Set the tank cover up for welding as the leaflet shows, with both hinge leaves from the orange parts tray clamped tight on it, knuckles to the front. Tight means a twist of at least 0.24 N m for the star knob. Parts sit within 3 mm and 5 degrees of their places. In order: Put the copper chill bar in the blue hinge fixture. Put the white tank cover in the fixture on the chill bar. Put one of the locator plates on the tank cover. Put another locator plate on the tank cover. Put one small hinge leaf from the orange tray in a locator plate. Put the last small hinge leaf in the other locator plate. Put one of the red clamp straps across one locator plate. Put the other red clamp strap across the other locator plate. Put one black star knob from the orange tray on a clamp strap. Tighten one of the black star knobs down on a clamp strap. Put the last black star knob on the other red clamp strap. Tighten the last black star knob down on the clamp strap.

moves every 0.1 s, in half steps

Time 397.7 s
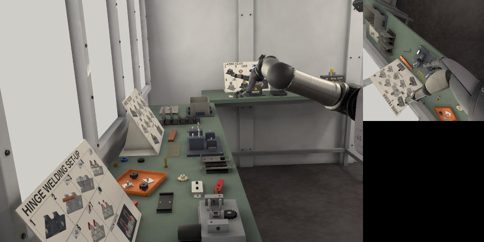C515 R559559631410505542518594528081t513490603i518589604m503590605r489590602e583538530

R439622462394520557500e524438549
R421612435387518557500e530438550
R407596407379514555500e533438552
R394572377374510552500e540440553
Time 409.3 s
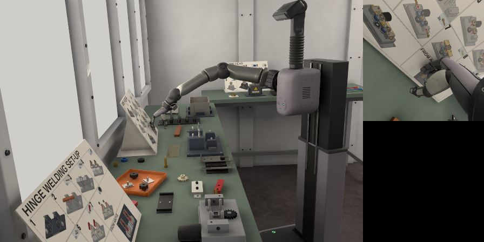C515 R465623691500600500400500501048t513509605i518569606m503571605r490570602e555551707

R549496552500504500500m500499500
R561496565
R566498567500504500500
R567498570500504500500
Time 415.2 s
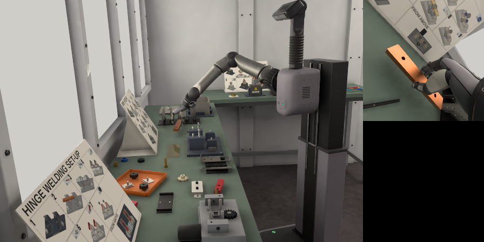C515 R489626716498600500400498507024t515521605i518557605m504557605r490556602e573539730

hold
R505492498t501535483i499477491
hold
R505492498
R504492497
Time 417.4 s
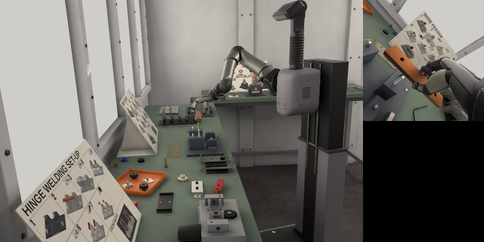C515 R519602668473596496404473503024t514520604i520556605m504556605r490556602e579530731

R562528390503496461500
R556546401506496460500
R548558415507496463500
R532556445504498475500
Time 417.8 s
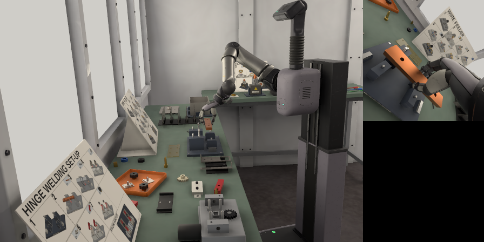C515 R529610650496600498400496500024t514520604i520556605m504556605r490556602e569525712

R517546473
R507526492
hold
hold
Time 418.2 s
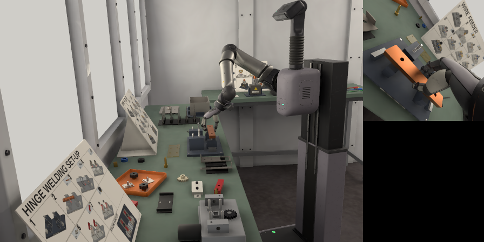C515 R531617647502600499400502500024t514520604i520556605m504556605r490556602e565527707

hold
hold
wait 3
R500496500
R498500504501500498500
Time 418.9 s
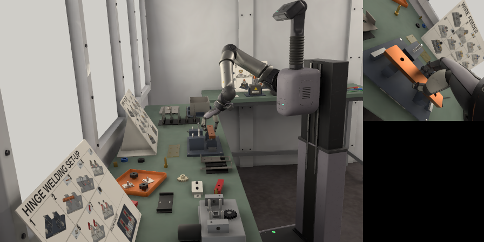C515 R531617647502600499400502500024t514520604i520556605m504556605r490556602e565527707

hold
hold
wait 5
R504496497
R504500497
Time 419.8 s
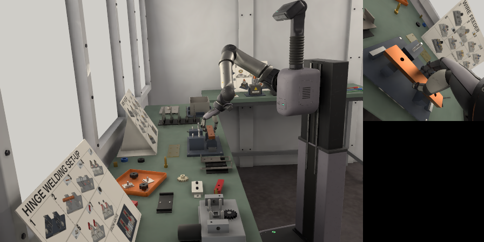C515 R530618648502600499400502500024t514520604i520556605m504556605r490556602e565528707

R504504497500502500500
R504504497
R503506499
R503508499
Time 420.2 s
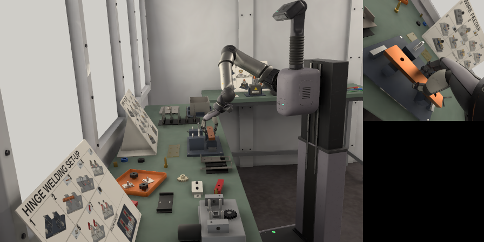C515 R531620648503600499400503501024t514520604i520556605m504556605r490556602e564529706

R503508499
R504506497
hold
hold
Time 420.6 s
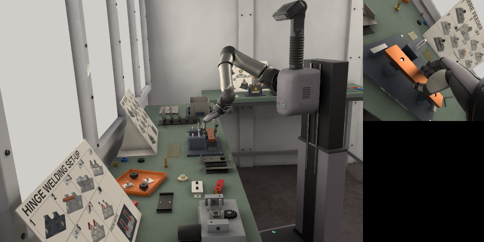C515 R531622648502600499400502501024t514520604i520556605m504556605r490556602e564530706

hold
R503500499t501520494i498488496m500495498r500497499
Rt499500500i500499500m500499500r500499500
Rt500499500i500502500m500502500r500502500
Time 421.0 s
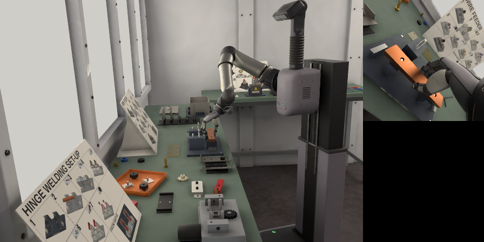C515 R531622648502600499400502501026t514519605i519556605m504557605r490557602e564530706

Rt500498500i501503500m500503500r500503500
Rt500497500i501504500m500504500r500504500
R503500499t500493500i500507500m500507500r500508500
Rt499493500i499509500m500508500r500509500
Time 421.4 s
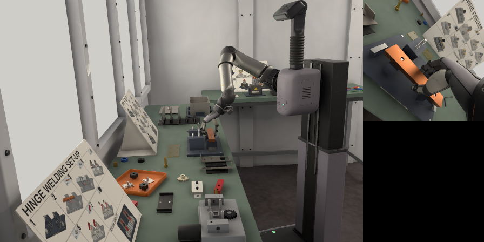C515 R531622648502600499400502501032t514516605i520560606m504560605r490560602e564530706

Ri498506500
Rt499499500
hold
R501492498i499500500
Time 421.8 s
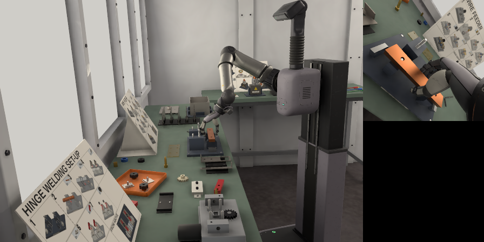C515 R531622648503600499400503501044t513511605i518567606m504567605r490568602e563530706

R501480498m499500500
R502460496499496502500
R504436497499488502500e529474534
R503420499500478500500
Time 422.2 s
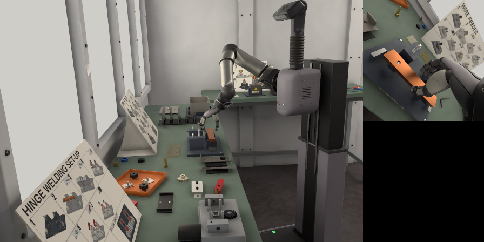C515 R531614647502600499400502497044t512511605i518567606m503567605r490568602e566527708

R501416498500470500500
R501428498500466500500
R501442498500470500500
R501460498498478499500
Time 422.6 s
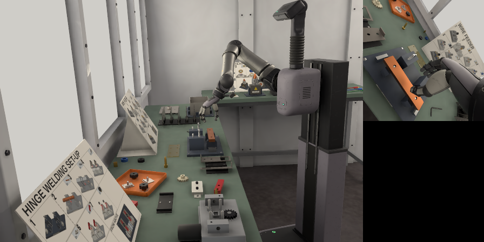C515 R531603648502600499402502480044t512511605i518567606m503567605r490568602e573523716

R501476498
hold
R501496498500498500500
hold
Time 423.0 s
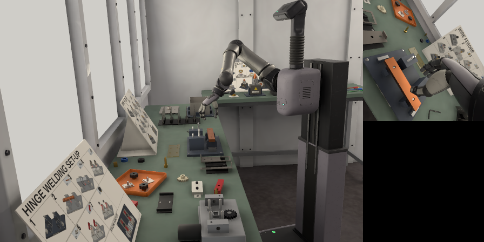C515 R531600648503600499403502475044t512511605i518567606m503567605r490568602e575522718

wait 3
R501500498
R501502498
hold
hold
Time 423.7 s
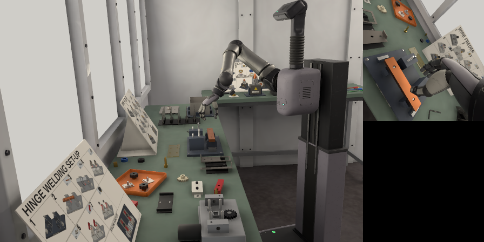C515 R531601648503600499403502474044t512511605i518567606m503567605r490568602e575522718

R501500498
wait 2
B501502500
B503506502
B506513504
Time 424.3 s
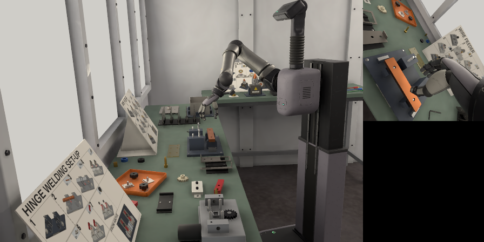C515 R531601647503600498403502474044t512511605i518567606m503567605r490568602e574523717

B510520506
B514526508
B517532510
B519539512
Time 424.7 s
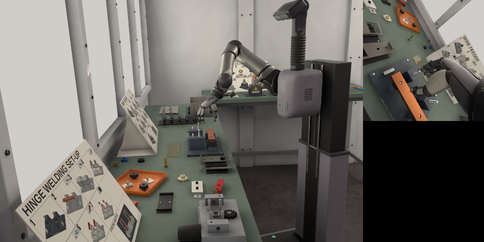C515 R528601632503600499404502472044t512511605i518567606m503567605r490568602e570522703

B522544514
B524548515
B526552516
B528556517
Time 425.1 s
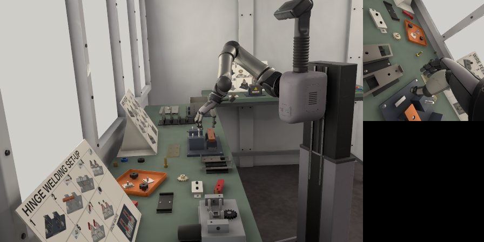C515 R524601603503600499405502468044t512511605i518567606m503567605r490568602e563522677

B529559518
B530562519
B531563519
B531563519
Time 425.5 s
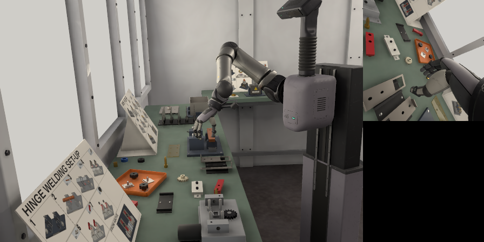C515 R521601566503600499407502462044t512511605i518567606m503567605r490568602e556522642

B531563520
B531562520
B530561519
B529559518
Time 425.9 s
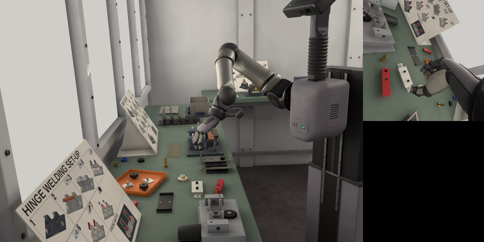C515 R520601529503600499410502457044t512511605i518567606m503567605r490568602e550523607

B527555517
B525551516
B523547514
B521542513
